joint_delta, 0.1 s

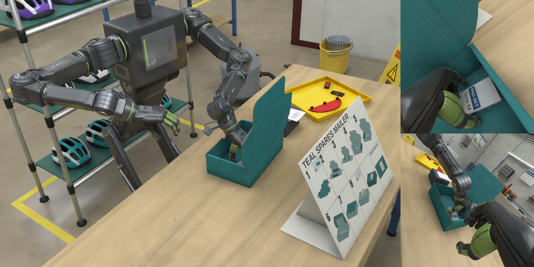R joints 105 85 -108 114 -52 39 132, 432 -263 1041, 19 29 -94, 50 79 35, 42, tips 15 18 124, 20 75 125, 4 75 125, -13 76 122, -27 78 109. L joints 72 -2 -89 63 36 -78 85, 586 -61 867, 0 0 -100, -98 -22 0, 48, tips 15 -4 125, 15 -90 126, 6 -44 67, -10 -42 59, -22 -41 54. Torso joints 442. Base. Camera 1346 -911 1768, -63 55 -55, 69 72 -7

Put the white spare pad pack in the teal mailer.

R500501500501500500500501t500500500i500500500m500500500r500500500l500499500 L507504506513504488499501t500499500i500499500m500500505r500500504l501501503 B500500500
